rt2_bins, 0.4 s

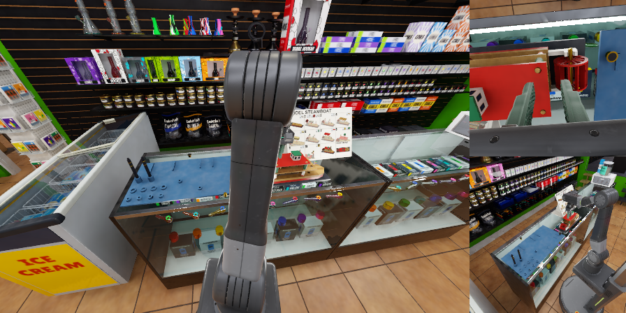R 498 -136 170, 1 0 -100, -22 97 -1, 31. Head 4 36. Camera -81 6 579, 81 6 -59, 7 -100 0

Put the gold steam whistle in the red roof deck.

0 97 193 112 128 128 128 184 128 128
